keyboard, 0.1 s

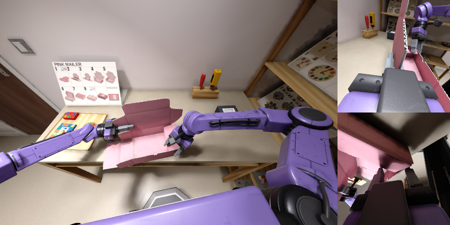R 14 544 225, -43 89 -14, 73 25 -64, 58. L -193 490 324, 97 3 22, 22 3 -97, 7. Base. Camera 618, 0 77 64, 100 0 0

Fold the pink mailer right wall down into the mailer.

R> l1 x6 L> x6
